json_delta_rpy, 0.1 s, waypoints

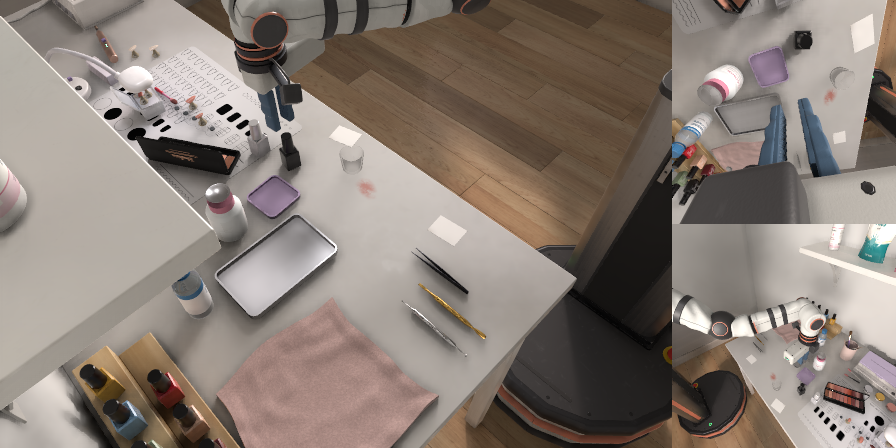R 451 -481 917, 0 0 -100, -100 -7 0, 18. Camera 772 58 1477, -36 -47 -81, -73 68 -7

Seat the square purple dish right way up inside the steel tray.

{"arm": {"position": {"x": -0.4, "y": -0.6, "z": -11.1}, "rotation": {"roll": 0.1, "pitch": 0.0, "yaw": 0.5}}}
